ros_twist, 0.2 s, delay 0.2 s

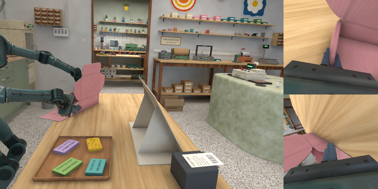R 532 -269 846, 37 70 -61, -29 -54 -79, 0. L 643 56 829, 43 -33 -84, -60 -80 0, 9. Base. Camera 523 -1438 1244, 31 92 -24, 95 -31 5

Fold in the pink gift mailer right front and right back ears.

right_twist: {linear: {x: -0.087, y: 0.074, z: -0.021}, angular: {x: -0.09, y: -0.03, z: -0.06}}
right_gripper: {position: 0.000}
left_twist: {linear: {x: 0.000, y: 0.000, z: 0.000}, angular: {x: 0.00, y: 0.00, z: 0.00}}
left_gripper: {position: 0.004}
cmd_vel: {linear: {x: 0.000, y: 0.000}, angular: {z: 0.00}}
